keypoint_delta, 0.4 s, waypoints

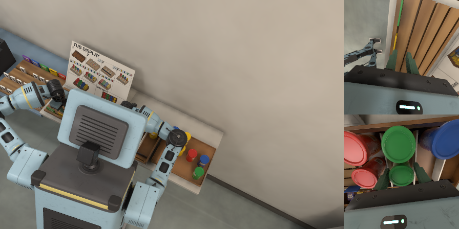R -67 1409 685, 1 100 1, 96 -1 -29, 63. L -427 1396 773, 0 100 1, 43 -1 90, 24. Base. Camera 2335, 13 86 49, 99 -14 0

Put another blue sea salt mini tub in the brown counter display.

R502452499 L500500500 B500500500
